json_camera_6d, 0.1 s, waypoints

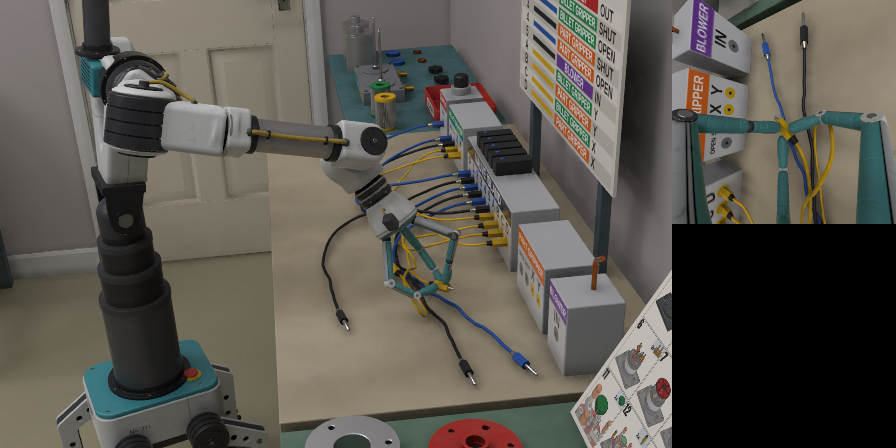R 192 121 1587, 59 80 9, -67 43 61, 13, tips 0 -12 168, 11 7 167, -12 5 168. Base. Camera 877, -6 -89 -45
{"arm": {"position": [0.192, 0.121, 1.587], "rotation": [-0.447, 0.420, -0.790, -0.669, 0.429, 0.607], "gripper": 0.013, "thumb": [0.000, -0.012, 0.168], "index": [0.011, 0.007, 0.167], "middle": [-0.012, 0.005, 0.168]}, "base": [0.000, 0.000, 0.000]}

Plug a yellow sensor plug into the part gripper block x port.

{"arm": {"position": [0.232, 0.122, 1.578], "rotation": [-0.189, 0.385, -0.903, -0.722, 0.570, 0.394], "gripper": 0.000, "thumb": [0.000, -0.012, 0.168], "index": [0.004, 0.005, 0.164], "middle": [-0.001, 0.005, 0.163]}, "base": [0.000, 0.000, 0.000]}
